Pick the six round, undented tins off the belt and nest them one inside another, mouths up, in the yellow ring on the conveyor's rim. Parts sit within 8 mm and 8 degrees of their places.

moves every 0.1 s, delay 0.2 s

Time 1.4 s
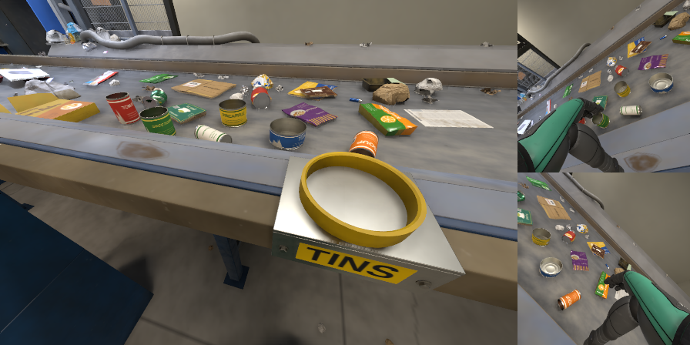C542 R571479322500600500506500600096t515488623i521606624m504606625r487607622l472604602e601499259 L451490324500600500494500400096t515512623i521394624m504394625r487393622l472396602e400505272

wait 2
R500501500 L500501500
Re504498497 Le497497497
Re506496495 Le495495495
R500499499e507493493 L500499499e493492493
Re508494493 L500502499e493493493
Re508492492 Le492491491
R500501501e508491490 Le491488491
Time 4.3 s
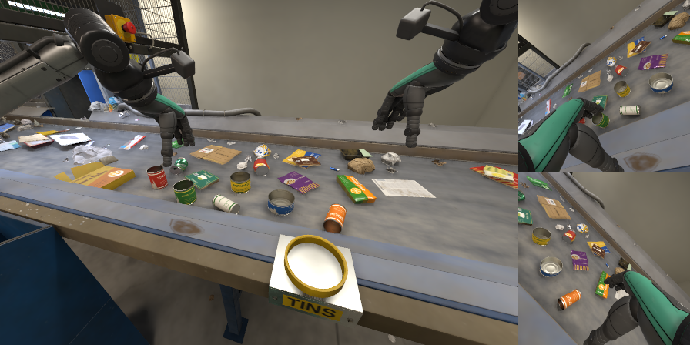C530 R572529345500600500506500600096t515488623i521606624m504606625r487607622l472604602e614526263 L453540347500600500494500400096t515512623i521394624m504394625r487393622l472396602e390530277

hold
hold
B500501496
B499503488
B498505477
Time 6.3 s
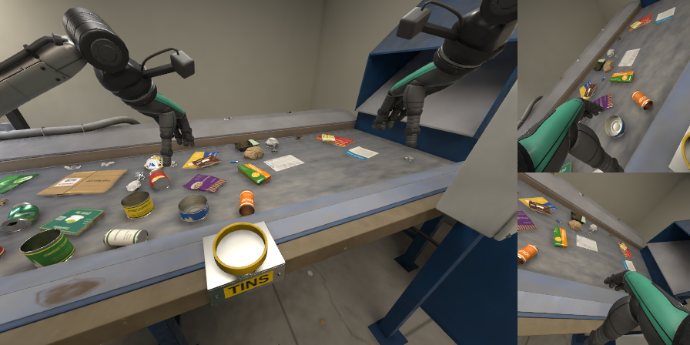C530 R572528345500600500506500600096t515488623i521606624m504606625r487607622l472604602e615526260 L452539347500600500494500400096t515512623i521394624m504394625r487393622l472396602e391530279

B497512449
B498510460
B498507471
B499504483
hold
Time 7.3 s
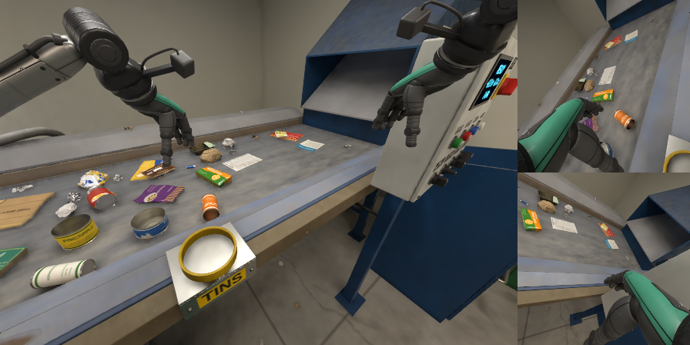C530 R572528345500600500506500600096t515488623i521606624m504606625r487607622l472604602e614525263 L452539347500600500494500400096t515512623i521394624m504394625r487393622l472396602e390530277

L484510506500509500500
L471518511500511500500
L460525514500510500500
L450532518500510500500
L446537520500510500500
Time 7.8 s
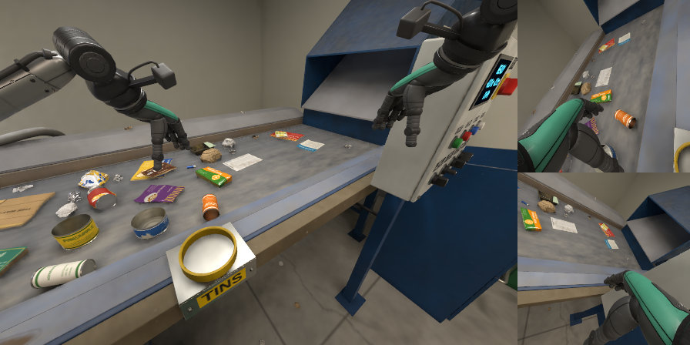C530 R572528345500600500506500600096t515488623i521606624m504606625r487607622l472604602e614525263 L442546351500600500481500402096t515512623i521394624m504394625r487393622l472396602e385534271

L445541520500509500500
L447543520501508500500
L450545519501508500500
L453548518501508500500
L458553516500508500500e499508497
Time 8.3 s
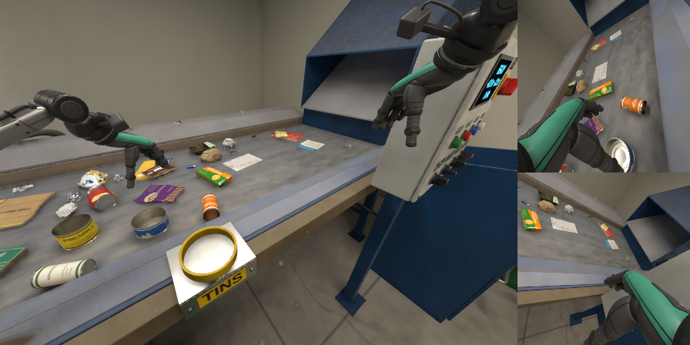C530 R572528345500600500506500600096t515488623i521606624m504606625r487607622l472604602e614525263 L416566360500600500466500406096t515512623i521394624m504394625r487393622l472396602e379541262

L465556513500508500500
L476555509501507500500
L486551505501505500500
L494542502501503500500
L498531501
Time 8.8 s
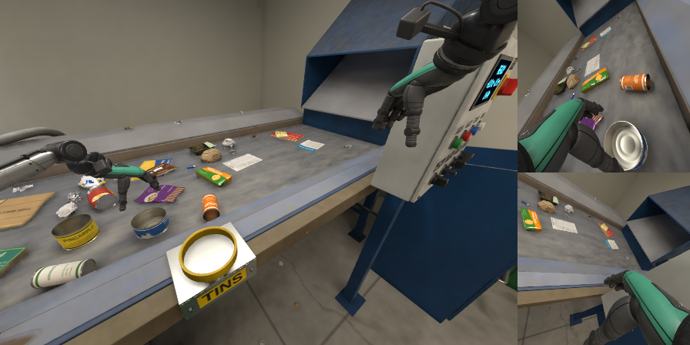C530 R572529345500600500506500600096t515488623i521606624m504606625r487607622l472604602e614526263 L401593366501600500454500411096t515512623i521394624m504394625r487393622l472396602e380546263

L500518500
L500506500500500501500
hold
hold
hold
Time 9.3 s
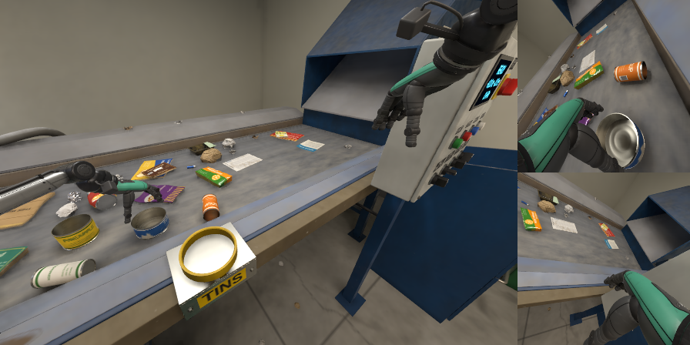C530 R572528345500600500506500600096t515488623i521606624m504606625r487607622l472604602e614525263 L400602367500600500453500412096t515512623i521394624m504394625r487393622l472396602e380549263

hold
hold
L501499500
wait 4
Lt500503499i500496498m500498499
Lt500511495i500486493m500492496r500495498l500498499
Lt500518489i500481488m500485491r500489494l499493495
Lt500520485i500480486m500484489r500481487l498485488
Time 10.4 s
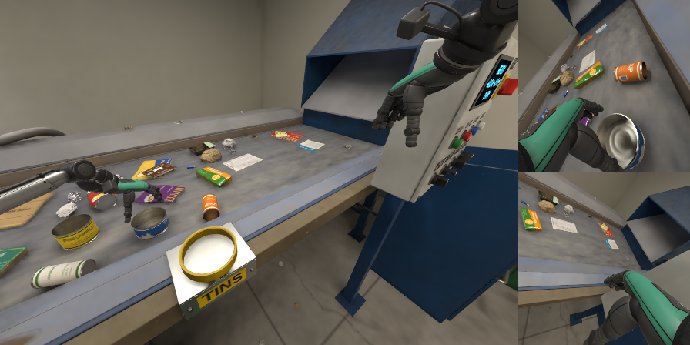C530 R572528345500600500506500600096t515488623i521606624m504606625r487607622l472604602e614525263 L400601367500600500453500412096t515514623i521393624m504393625r487393622l472396602e380549263

Li500487488m500485488l498484485
Lt500507493m500490491r500492493l499488489
Lr500493494
Ll499496495
L500501500t500498502i500504503m500503503r500504503l501503503
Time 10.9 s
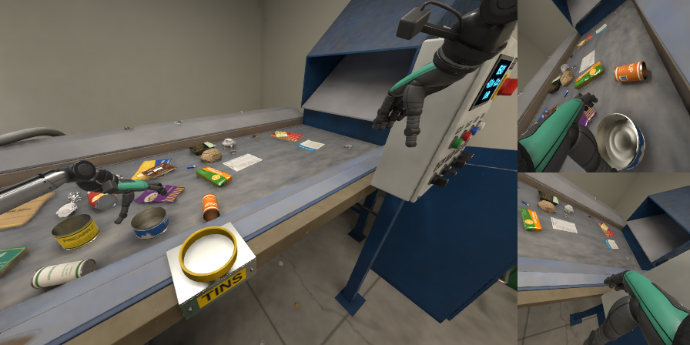C530 R572529345500600500506500600096t515488623i521606624m504606625r487607622l472604602e614525263 L400601367500600500453500412096t515536607i521371608m504371609r487374608l470379588e380549263

L499511500t500492507i500506505m500508507r500506505l501503503
L499521500t500492507m500505504l501502503
L499528500t500496504i500505504m500505504r500505504l501502503
L500527501t500499501i500505503m500504503
L501522500t500499501i500503503m500503503l501503503
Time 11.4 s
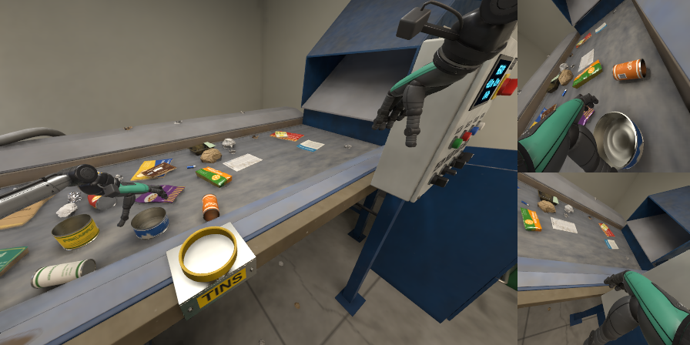C530 R572528345500600500506500600096t515488623i521606624m504606625r487607622l472604602e614525263 L400607367500600500453500412096t515529613i521376612m504376614r487376610l471380589e381551264

L501516500t500498501
L500508500t500499500i500501500m500501500
Lt500494503i500505502m500503501
Lt499500500i500501500m500501500
Li500499500m500499500
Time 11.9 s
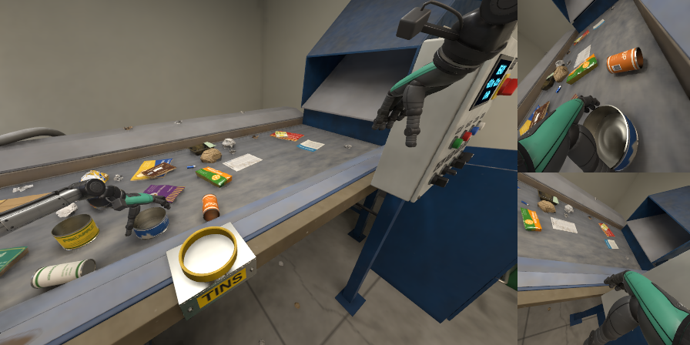C530 R572528345500600500506500600096t515488623i521606624m504606625r487607622l472604602e614525263 L400616367500600500453500412096t515527614i521381615m504380617r487380613l472384593e382553264

Lt500502499
Lt500497502i500503502m500504503r500505503l500505505
Lt500495503i500505503
Li500504503m500505503r500505503
Lt500497502i500503503m500504503r500504503l500504503
Li500504503m500504503r500504503l500505503
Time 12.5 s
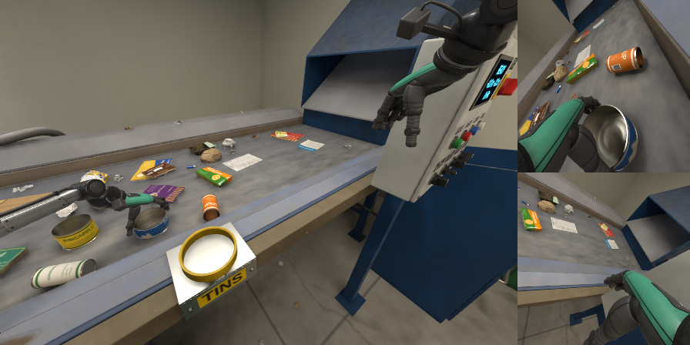C530 R572528345500600500506500600096t515488623i521606624m504606625r487607622l472604602e614525263 L400616367500600500453500412096t515522617i521385618m504385620r488384616l472389597e382553264

Lt501497501i500506503m500504503r500504503l500504503
Lt501497502m500505503r500505503l500504503
Lt500497502i500501501m500505503r500505503l500504503
Lt500496503i500499500m500506502r500506502l500505503
Lt500494503m500506501r500506501
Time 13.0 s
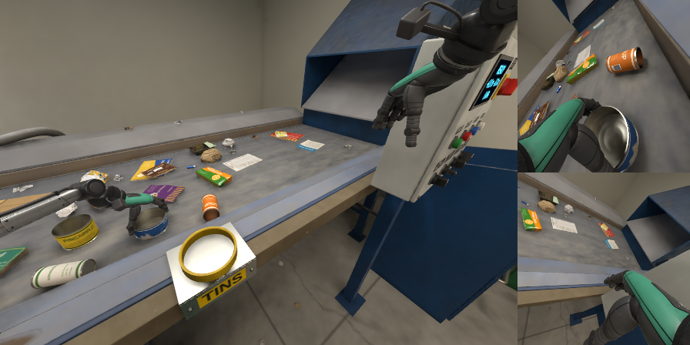C530 R572529345500600500506500600096t515488623i521606624m504606625r487607622l472604602e614525263 L400615367500600500453500412096t515518620i521389622m504391625r488391621l472395602e382553264

Lt500495502i500505502m500502500
Lt500488503i500509503m500503500
Lt500480504i500512504m500506501r500502500
Lt500478504i500512504m500507501r500503501
Lt499481503m500508501r500504501
Lt498484503i499513504m500510501r501505501
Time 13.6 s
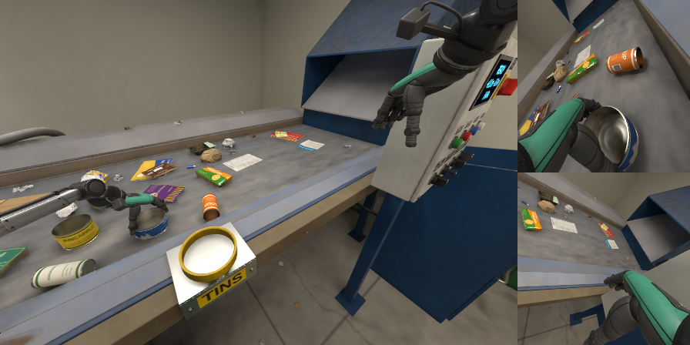C530 R572528345500600500506500600096t515488623i521606624m504606625r487607622l472604602e614526263 L400615367500600500453500412096t516514622i521390622m504392625r487396621l472398604e382553264

Li499514504
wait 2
L500492500
L500482499
L502469497501502500500
L507461493500506500500t497484503i499512504m501510502e494486494
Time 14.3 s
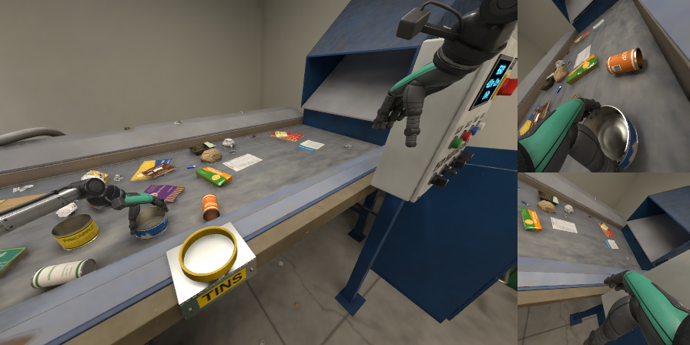C530 R572529345500600500506500600096t515488623i521606624m504606625r487607622l472604602e614525262 L400612367500600500453500412096t516513622i521391622m503392625r487395621l472398604e381552264

L519453485500512500500e494484492
L531451477500517500500
L542451471500520499500t496485502m501511501
L548457465499522499500
L552460461499522500500
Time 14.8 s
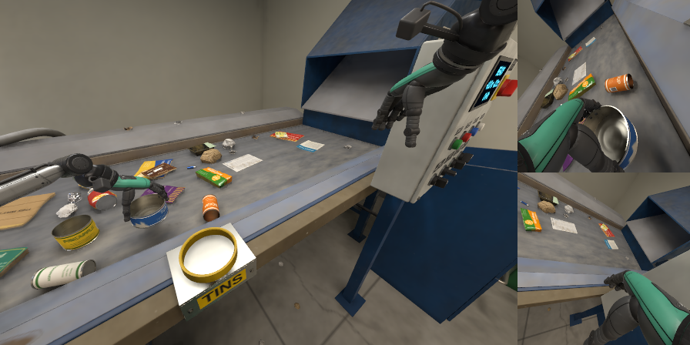C530 R572529345500600500506500600096t515488623i521606624m504606625r487607622l472604602e614526263 L411591359500600501436500423096t515513622i522390622m504392625r487395621l472398604e378546260

L554464458499522500500
L556468457499521500500i498514504r502507502
L558470456499521499500
L559473456499522499500
L559477456499523499500e505495513
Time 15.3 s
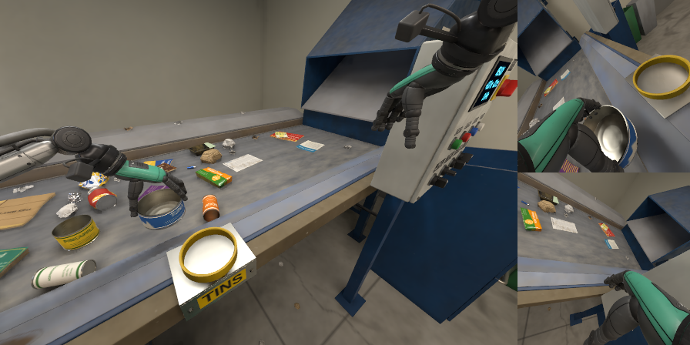C530 R572529345500600500506500600096t515488623i521606624m504606625r487607622l472604602e614526263 L438574339499600501413500452096t515512623i521390622m504391625r487395622l472398604e377543257

L558481458499523499500
L556486460499523500500
L547494466499521499500t496488502m502512502r502506501
L535505473499517499500
L519514485499509499500
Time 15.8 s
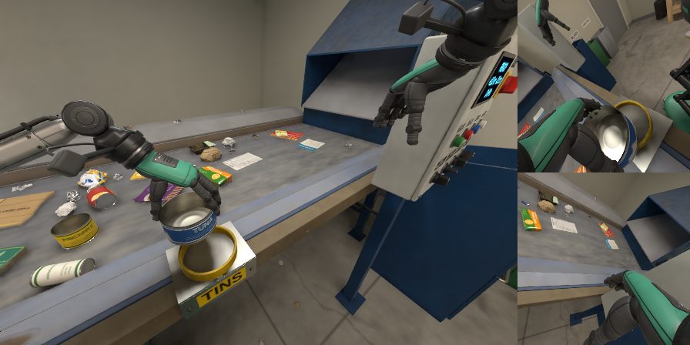C530 R572528344500600500506500600096t515488623i521606624m504606625r487607622l472604602e614525262 L465564318499600501401499488096t515512623i521390622m504391625r487395622l472398604e381541265

L507517494
L501512499
hold
L500500500
hold
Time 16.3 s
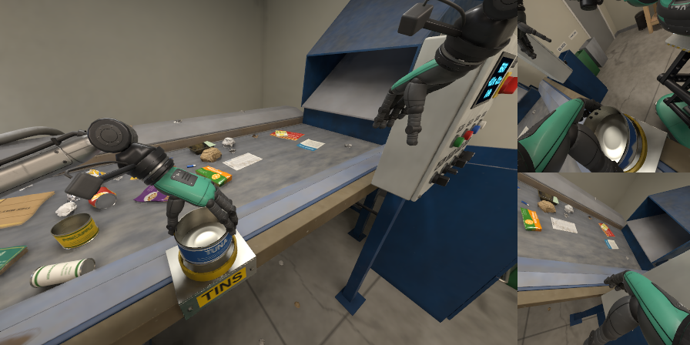C530 R572528344500600500506500600096t515488623i521606624m504606625r487607622l472604602e614525263 L470570314500600500400500496096t514513622i522391622m504392625r488395622l472398604e382543267

hold
L500504498506501500500
L500509497510501500500t498487502i497512504m501511501r501506501
L500511496508500500500
L500509497
L501507498
L501506498499500500500
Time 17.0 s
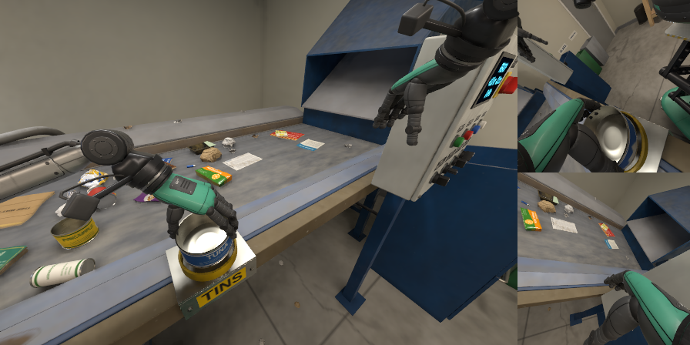C530 R572528344500600500506500600096t515488623i521606624m504606625r487607622l472604602e614525263 L470574314500600509400500496096t515513622i521390622m504392625r487395622l472398604e380544263

L501507499497500500500
L501509501494500500500t498488502i498514504r502507502
L501509504493500500500
L500509504494500500500
L500507503496500500500
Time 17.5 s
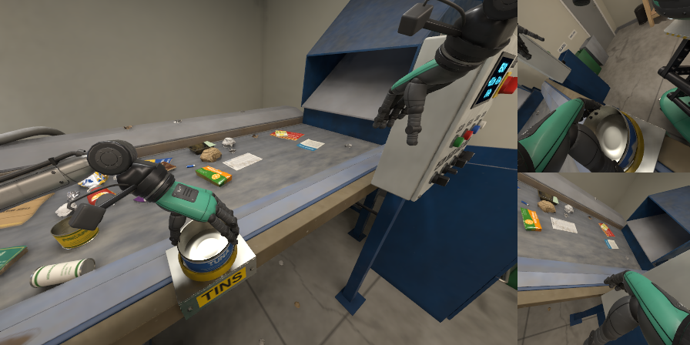C530 R572528344500600500506500600096t515488623i521606624m504606625r487607622l472604602e614525263 L470578313500600504400500496096t515513622i521390622m504392625r487395622l472398604e381545265

L500504501
L500502500
hold
hold
Lt497492502i498510503m501509501r502504501
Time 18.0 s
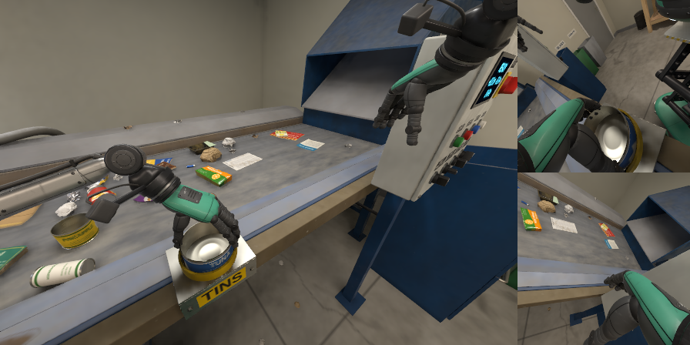C530 R572528344500600500506500600096t515488623i521606624m504606625r487607622l472604602e614525263 L470580314500600499400500496096t516513622i521390622m504392625r487396622l472398604e381546266

Lt499497500i499503501m500503500r501501500
Lt501500500i500499500m500499500r500499500
Lt501500500i500498499m500498499r500498500l500498499
Lt500501500i500499499m500498499r500498499l500497498
Lt500501500i500499498m500497498r500498499l500497498
Lt500504499i500495497m500495497r500494497l500496497
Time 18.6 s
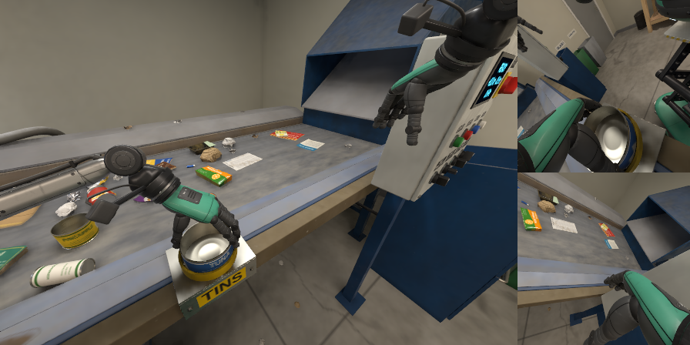C530 R572528344500600500506500600096t515488623i521606624m504606625r487607622l472604602e614525263 L470580314500600499400500496096t516516621i521388621m504390624r488394622l472397603e381546266

Lt499511494i500490493m500491494r500489494l500490493
Lt496509494m500493494r500490494l499486490
Lt497504496i500497497m500497497l499490492
Lt500499499i500501501l499495496
Li500504503
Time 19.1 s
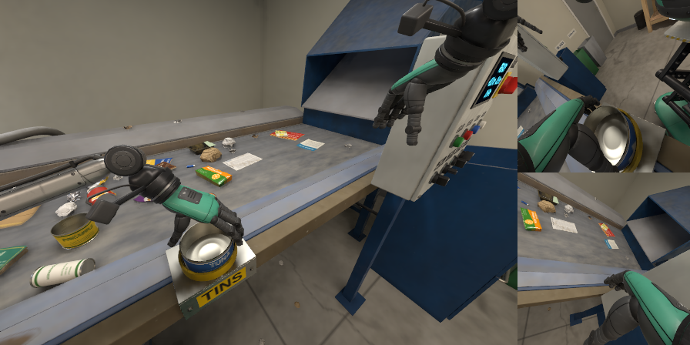C530 R572528344500600500506500600096t515488623i521606624m504606625r487607622l472604602e614525263 L470580314500600499400500496096t513526616i521379614m504381618r487382615l472386595e381546266

Lt502499500i500503502
Ll500499499
L500498500
L499490500
L496480502
L487472505500497500500
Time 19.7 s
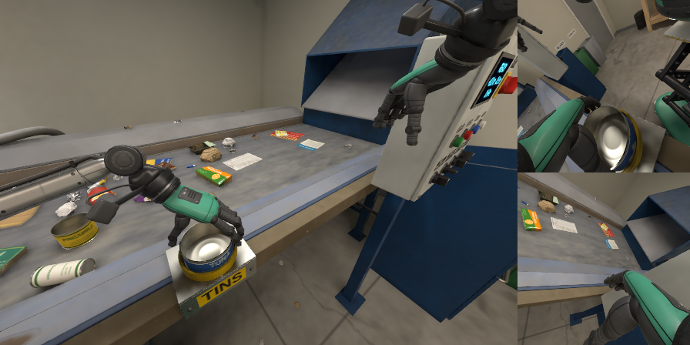C530 R572528344500600500506500600096t515488623i521606624m504606625r487607622l472604602e614525263 L470580314500600499400500496096t515524616i521383617m504382618r487381615l472387596e382546266

L474470509500492500500e492487487
L456476514500485500500e486486473
L441484518500479500500
L431493521500477500500
L428498521500477500500
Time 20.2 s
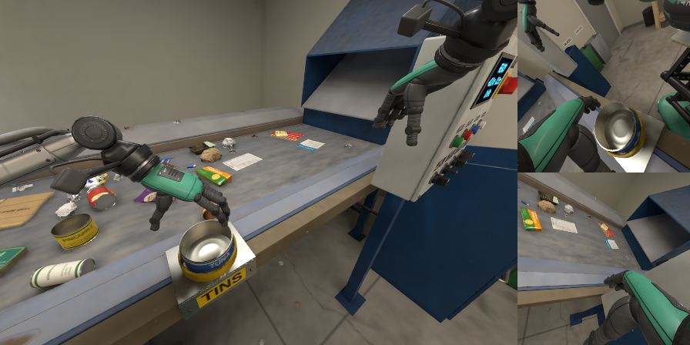C530 R572529345500600500506500600096t515488623i521606624m504606625r487607622l472604602e614525262 L457569319500600499402500482096t515524616i521383617m504382618r487381615l472387596e377541257

L427501523500478501500
L427504523500478501500
L427507523500479501500
L428509523500479501500
L428510523500479501500
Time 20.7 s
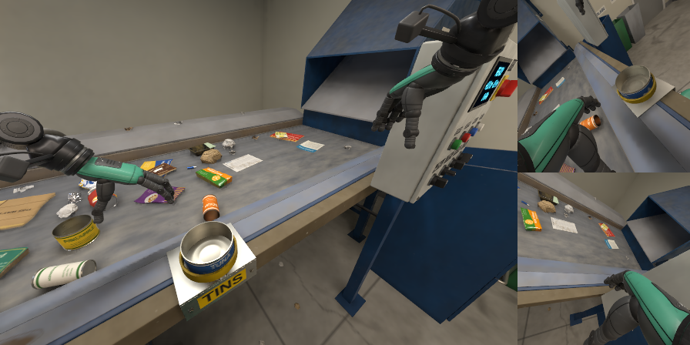C530 R572529345500600500506500600096t515488623i521606624m504606625r487607622l472604602e614526263 L422569330501600499416500446096t515524616i521383617m504382618r487381615l472386595e372539242

L428511523501479501500
L429512524501479501500
L431514526501478501500
L432518526500477501500
L432522525500476501500
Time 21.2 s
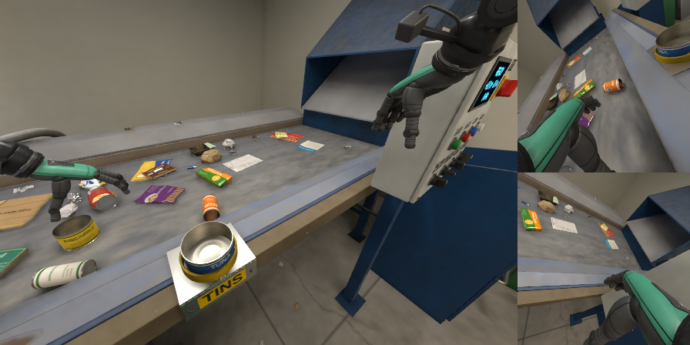C530 R572529345500600500506500600096t515488623i521606624m504606625r487607622l472604602e614526263 L386574342501600500441500419096t515524616i521383617m504382618r487381615l472386595e372540243

L434526524500475501500
L437529522501474501500
L447532518501473502500e505506519
L458533514500474502500
L474532509501481502500
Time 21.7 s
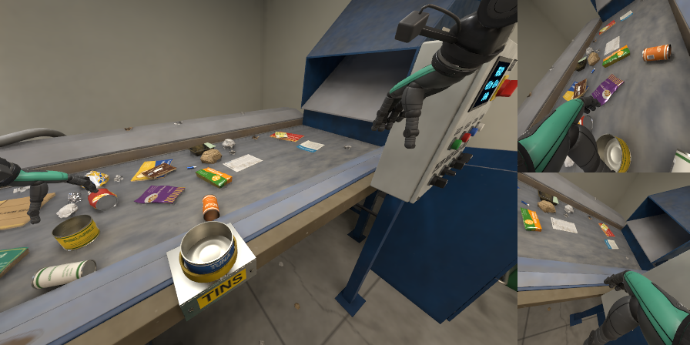C530 R572529345500600500506500600096t515488623i521606624m504606625r487607622l472604602e614526263 L353586353502600500480500402096t515524616i521383617m504382618r487381615l472386595e375544253

L488530505501489501500
L497520502501495501500
hold
hold
hold
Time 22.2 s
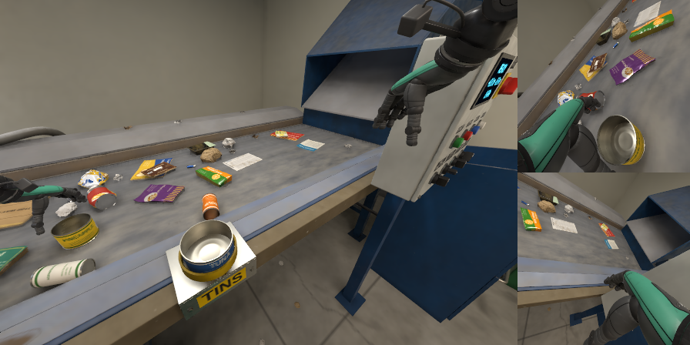C530 R572528344500600500506500600096t515488623i521606624m504606625r487607622l472604602e614525263 L343599355500600500504500400096t515524616i521383617m504382618r487381615l472386595e376545255

hold
hold
L501500501
hold
hold
hold
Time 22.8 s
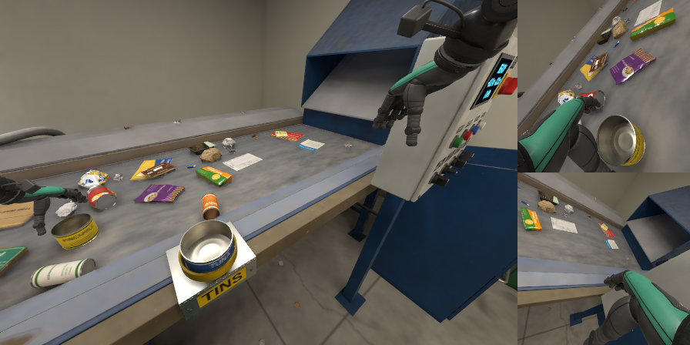C530 R572528345500600500506500600096t515488623i521606624m504606625r487607622l472604602e614525263 L343599356500600500504500400096t515524616i521383617m504382618r487381615l472386595e376545255

L501508500t500499501i500501501m500503502r500503502l500502502
L501517501t500496503i500503503m500504503r500504503
L501523501499500500500i500502502m500501501
L501521501t500495502i500502501m500501500r500502501
L501516500t500501500i500502501m500501501
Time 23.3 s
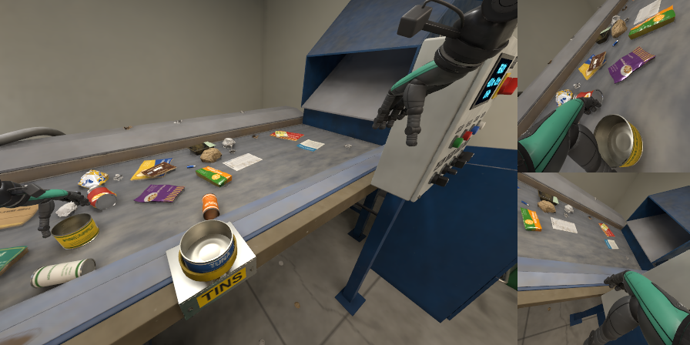C530 R572528345500600500506500600096t515488623i521606624m504606625r487607622l472604602e614525263 L343604356500600500504500400096t515521618i521385619m504385620r488385617l472388597e377547256

L501511499t500500499i500503502m500501501
L500505499t500494502i500506503m500503501
Lt500499500i500501500m500501500
Lt500501500i500498499
Lm500499500
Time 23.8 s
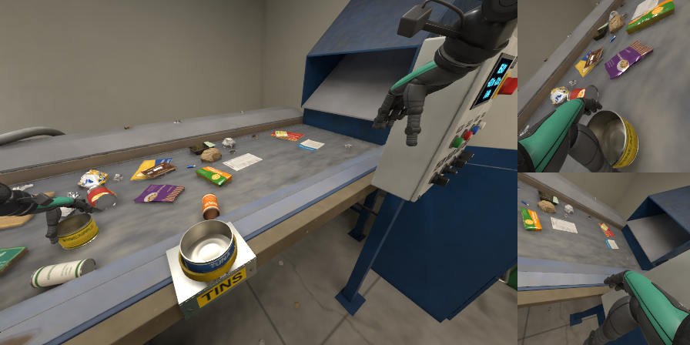C530 R572528345500600500506500600096t515488623i521606624m504606625r487607622l472604602e614525263 L344609356500600500504500400096t515516620i521390621m504387621r488386618l472388597e377549257

hold
Lt500496503i500506504m500504503r500505503l500510507
Lm500505503
Lt500494503i500507504m500505503r500505503
Lt500492503i500506503m500506502r500505502
Li500506502m500505501r500506501l500503502
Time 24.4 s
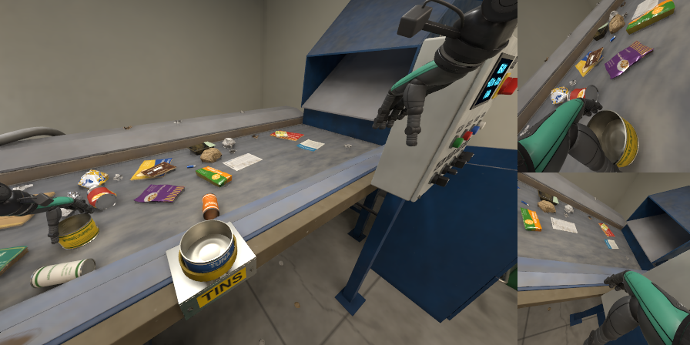C530 R572528345500600500506500600096t515488623i521606624m504606625r487607622l472604602e614525263 L344609356500600500504500400096t515516622i521392623m504390624r488390620l472397603e377549257

Lm500505500l500503502
Lt500501499m500506500r500505500l500504502
Lm500506500r500505500l500504502
Lm500506501r500505500
Lt500502499m500501500r500505500l500503501
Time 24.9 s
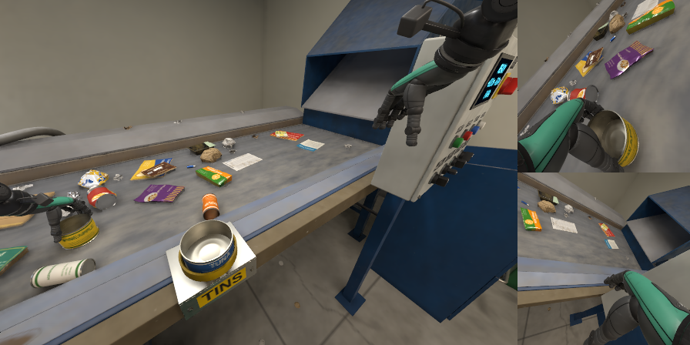C530 R572528345500600500506500600096t515488623i521606624m504606625r487607622l472604602e614525263 L344609356500600500504500400096t515512623i521397625m504399625r488398621l472402606e377549257

Lt500494502i500504501m500502500r500504500l501500500
Lt500486503i500508502m500504500l500499500
Lt500479504i499511502m500506500
hold
Lt500478505i499515501m500512500r500504500l500503501
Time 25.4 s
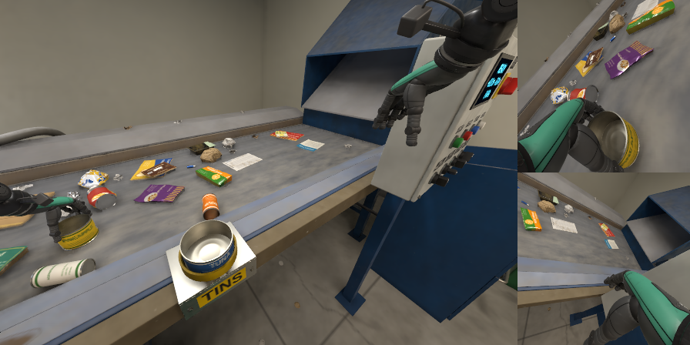C530 R572528345500600500506500600096t515488623i521606624m504606625r487607622l472604602e614525263 L344609356500600500504500400094t515510623i521400626m504401625r488405621l472404607e377549257

Lr500506500l500504502
Lt501477504r500505500
L500500500i500509500m501510500r500502500
L500493500
L502483499
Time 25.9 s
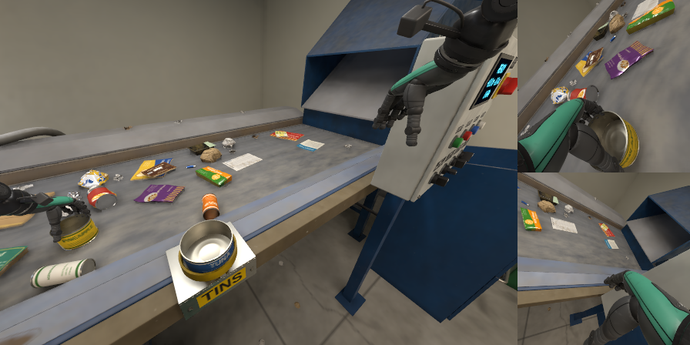C530 R572528345500600500506500600096t515488623i521606624m504606625r487607622l472604602e614525263 L344609356500600499504499400093t516511623i521405626m503402625r487407621l472408608e377548257

L505469498501501500500t498477504i499510501m501511500r500503501
L512459496501504500500
L525452492501508500500
L539451488500513500500t498477504r501502500
L551453483500516499500
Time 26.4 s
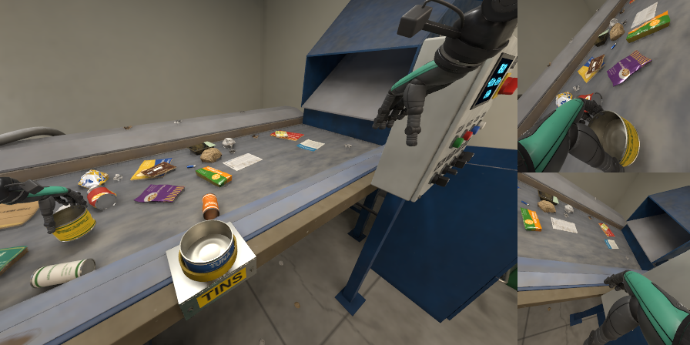C530 R572528345500600500506500600096t515488623i521606624m504606625r487607622l472604602e614525263 L349594354500600501499501400093t516511624i521404625m504402625r487406622l472408608e375544251

L559457480499516499500
L565463479499516499500
L568468479499516499500
L569471479500515499500
L570471478500515499500t498478504
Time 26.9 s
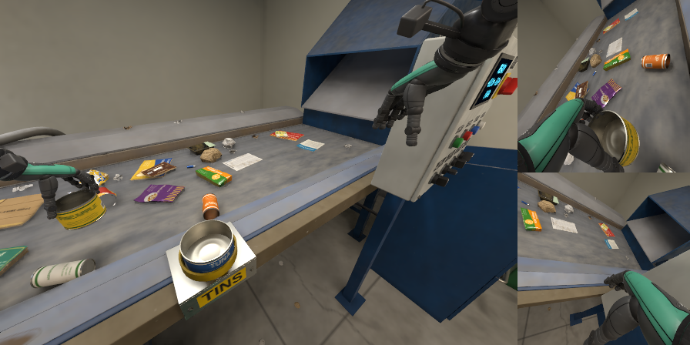C530 R572528345500600500506500600096t515488623i521606624m504606625r487607622l472604602e614525263 L377574345499600500472500404093t516510624i521404625m504402625r488406622l472408608e372539240

L570473478499515499500
L570476477499515499500
L570479478499514499500
L571480477500514499500
L572482477499515499500
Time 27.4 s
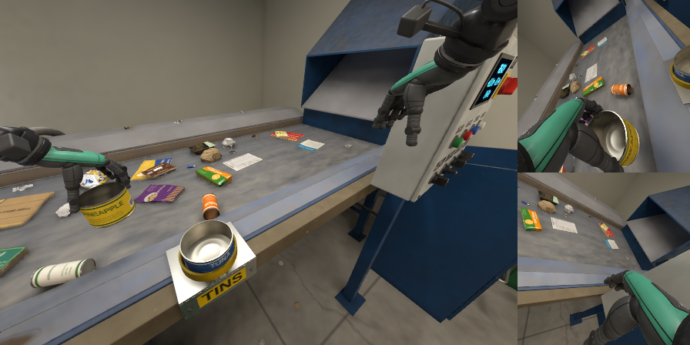C530 R572528345500600500506500600096t515488623i521606624m504606625r487607622l472604602e614525263 L411561334499600501450500414093t515511624i521404625m504402625r488406622l472408608e372537238

L572483476499516499500e504500525
L572485476499516499500e507499530
L572486475500516499500e510498535
L570489476500517499500e514500540
L566492479500517500500
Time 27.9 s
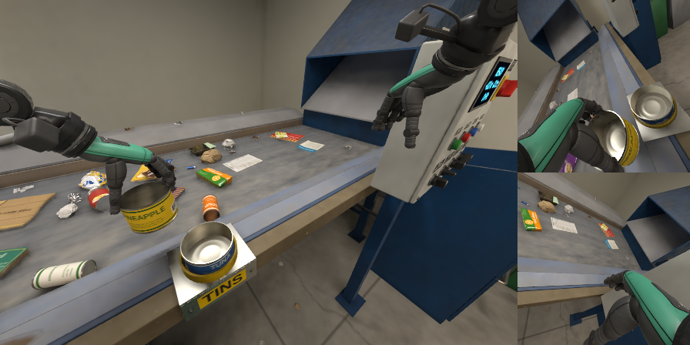C530 R572529345500600500506500600096t515488623i521606624m504606625r487607622l472604602e614526263 L447554323500600500429500430093t515511624i521404625m504402625r488406622l472408608e375538252

L555499484500514500500
L542508487499511499500
L523515492499506499500
L508517496500503499500t498479503
L500512499
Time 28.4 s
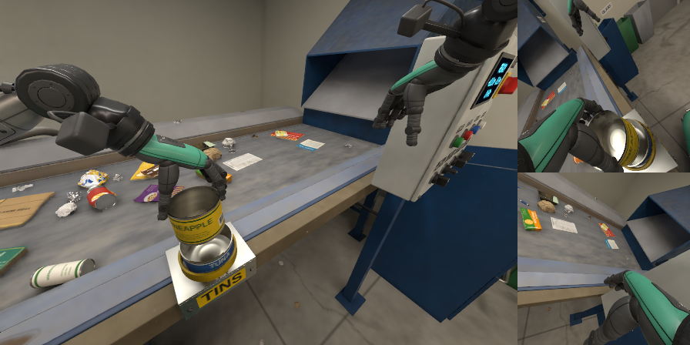C530 R572528344500600500506500600096t515488623i521606624m504606625r487607622l472604602e614525263 L471555315500600500415499447093t515510624i521404625m504402625r488406622l472408608e382538267

hold
hold
hold
hold
Lt500480504i499511501
